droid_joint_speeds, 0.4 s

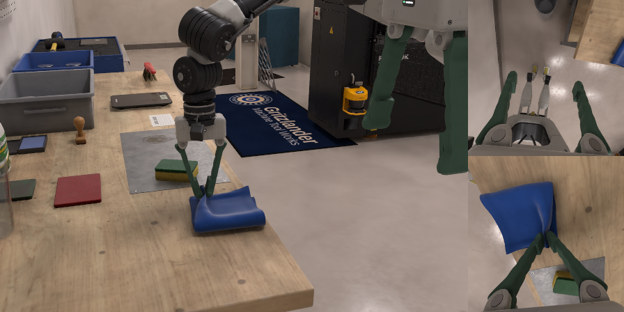R joints -30 129 33 90 -57 21 40, 564 -517 43, 0 5 -100, 100 -9 -1, 4. L joints 168 -2 -104 98 -66 47 -167, 432 -33 316, 0 0 -100, 0 -100 0, 124. Torso joints 444. Camera 744 380 490, -25 -89 -37, -96 27 -1

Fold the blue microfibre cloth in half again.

[0.00, 0.00, 0.00, 0.00, 0.00, 0.00, 0.00, 0.77, 0.00, 0.00, 0.00, 0.00, 0.00, 0.00, 0.00, 0.00, 0.000]
